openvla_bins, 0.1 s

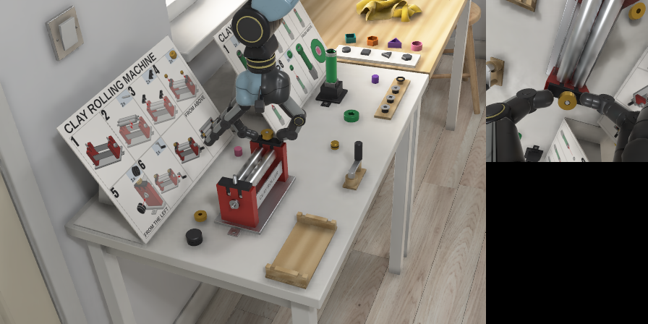R 54 -52 1415, 9 80 59, -98 -1 17, 39, tips 0 -32 157, 30 125 157, 0 30 160, -30 122 159. Base. Camera 917, -9 -80 -59

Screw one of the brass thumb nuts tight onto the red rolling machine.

128 129 128 125 96 105 65 128 128 128 128 128 128 128 128 128 128 128 128 128 128 128
